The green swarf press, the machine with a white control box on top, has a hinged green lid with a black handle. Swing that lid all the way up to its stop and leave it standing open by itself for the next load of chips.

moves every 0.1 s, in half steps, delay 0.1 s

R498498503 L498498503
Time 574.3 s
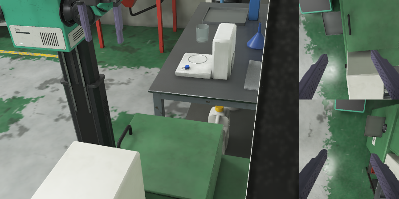C534 R372574493500600500595500469080e322547538 L463589456500600500595500469080e485560520

L498516503501500498500e499498502
L496542502504500498500e499494506
L493570500506500494500e499494506
L492594498509500493500e502504497
L492606498509500493500
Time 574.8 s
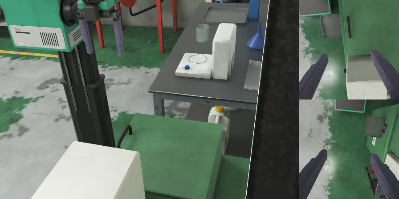C534 R372574493500600500595500469080e322547538 L463604456504600505595498469080e485560521

R499500502 L491608499509498493484
L492608502509498493500
L494608503509500493486
L497606505509500493500
L499606509509500493488
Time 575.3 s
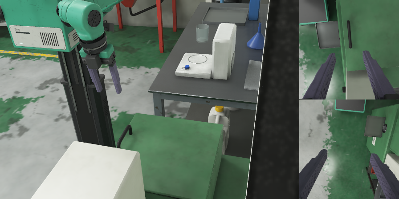C534 R372574493500600500595500469080e322547538 L461633455510598514595495470050e486566514

L504608514509500493500
L506608517507500492500e492520470
L507594516506500494500e491516472
L508570514505500496500
L506540510
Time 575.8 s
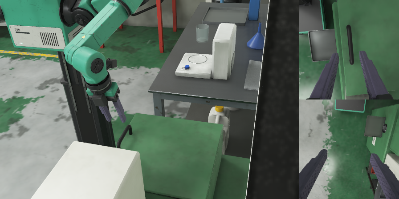C534 R372574493500600500595500469080e322547538 L463659458516596522595492469038e484571507

L500514507
hold
hold
hold
L499498502
hold
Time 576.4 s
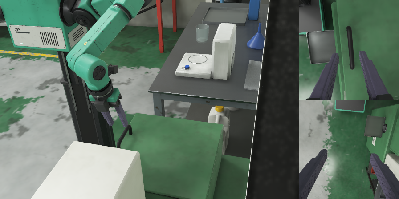C534 R372574493500600500595500469080e322547538 L463661459516596522595491469038e484572506

L498496503
hold
hold
hold
hold
L504520505501500498500
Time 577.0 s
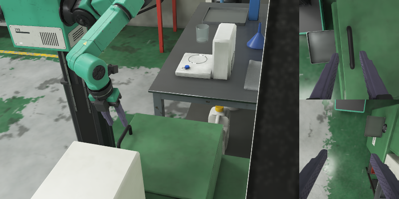C534 R372574493500600500595500469080e322547538 L463661459516596522595492469038e484572507

L510542506
L512556512
L510558515
L508548514
L505532512
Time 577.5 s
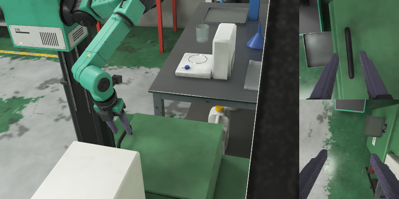C534 R372574493500600500595500469080e322547538 L466674461516596523595491469038e484577504

L500514507
L500504504
hold
L499498502500500500462
hold
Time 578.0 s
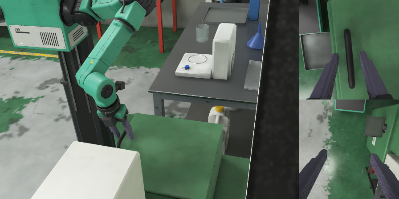C534 R372574493500600500595500469080e322547538 L466677462516596523595491469038e485577504

hold
hold
L498494503
L501480503498500496500
L503462502497500494500
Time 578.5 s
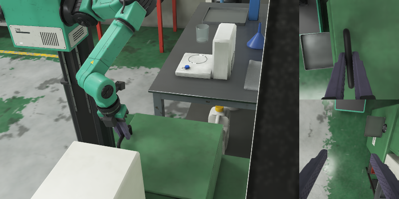C534 R372574493500600500595500469080e322547538 L466677462516596523595491469012e485577504

L510438499495500488500e495468513
L516420496494500483500
L527406493493500480500
L536398491493500477500
L547396488492500474500
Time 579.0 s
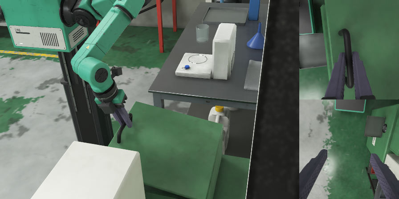C534 R372574493500600500595500469080e322547538 L471659460528594519593478470012e484568510

L556398484494500475500
L564402482494500475500e484460519
L571410479493500477500e484464516
L579418477492500474500
L584424475492500474500
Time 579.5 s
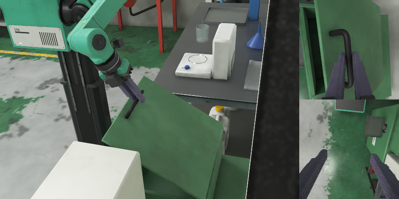C534 R371574493500600500595500469080e322547538 L486635455546588513587459472012e481559516

L584436475493500477500
L578450479493500480516
L561466483496500484500
L547476488497500489500
L525486494497500494500
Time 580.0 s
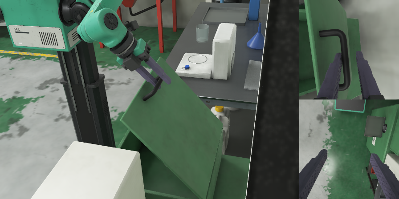C534 R372574493500600500595500469080e322547537 L503621450559580509579444474028e480557517

hold
L503498502499500497500
hold
hold
hold
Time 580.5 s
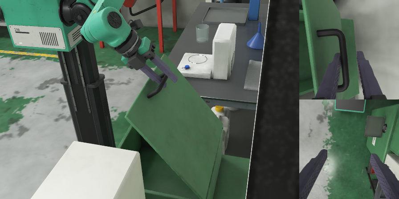C534 R372574493500600500595500469080e322547538 L505620449561579508578443475028e480557517

L479480504499500495500
L456462507497500489500e486486501
L438452514494500483500e486486501
L431454522491500476473
L424482527491500472500
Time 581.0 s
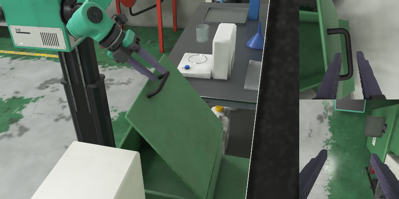C534 R372574493500600500595500469080e322547538 L494612451570571505570432477027e477553518

L425518528492500470500e475498467
L444554520492498470500e477512449
L471578510490498471500e470520436
L510582499490500471500e486538438
L543566490492500474500e499544451
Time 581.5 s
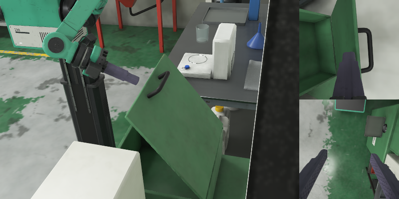C534 R372574493500600500595500469080e322547537 L483625454588548500548413485000e470556505

L555522489496500484500
L557476487
L565448485497502498500
L579440480498500496500
L591442475499500495500
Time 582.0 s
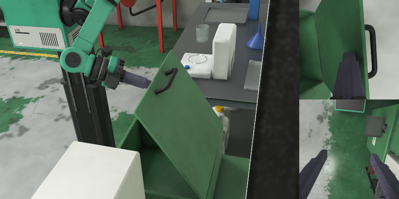C534 R372574493500600500595500469080e322547538 L500621449591541498541410487000e475558508

L598448472499500495500e511494521
L601458471499500495500e508500510
L603466470499500495500e509508501
L601476471499500495500
L594486474497500494500
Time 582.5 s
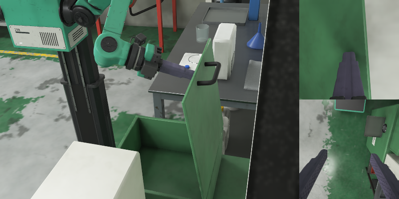C534 R372574493500600500595500469080e322547538 L527612441592539498538409487000e478559511

L582494479
L571498482499500495500
L555502486
L540502491
L521502496
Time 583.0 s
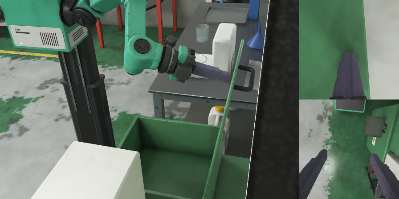C534 R372574493500600500595500469080e322547538 L545612435593536498536407488000e481565507

hold
hold
hold
L473490507500500500524e489484503
L440482511500500500540
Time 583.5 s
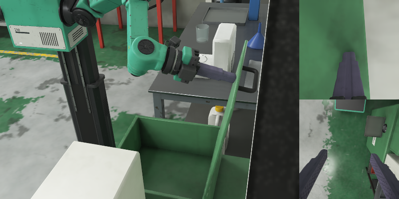C534 R372574493500600500595500469080e322547538 L544611435593536498535407488000e480564507

L413474518500500500540
L399470522500500500540e490476513
L402470521500500500540e497488510
L423476517
L456488511
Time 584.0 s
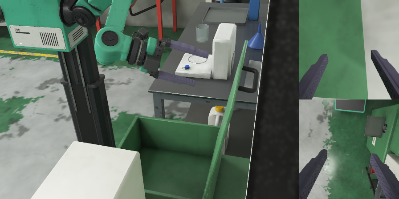C534 R371574493500600500595500469080e322547538 L521605439593535497535407488080e478559511

hold
hold
hold
hold
L495496504
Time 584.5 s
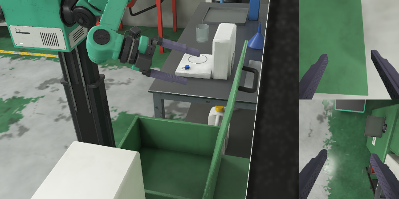C534 R372574493500600500595500469080e322547538 L519605439593536497535407488080e477558511

hold
hold
hold
hold
hold
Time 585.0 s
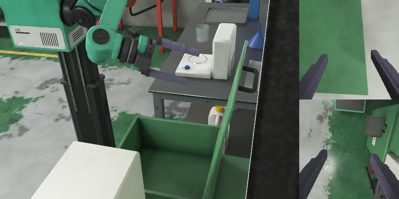C534 R372574493500600500595500469080e322547538 L519604439593536498535407488080e477558510

hold
hold
hold
hold
hold
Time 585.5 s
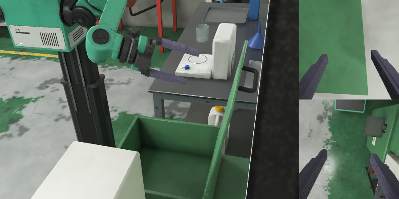C534 R372574493500600500595500469080e322547538 L519604439593536497535407488080e477558511

hold
hold
hold
hold
hold
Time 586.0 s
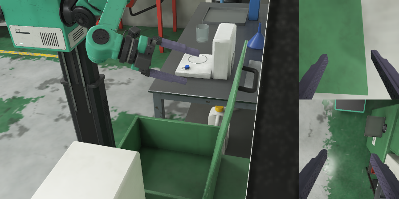C534 R372574493500600500595500469080e322547538 L519604439593536498535407488080e477558511

done
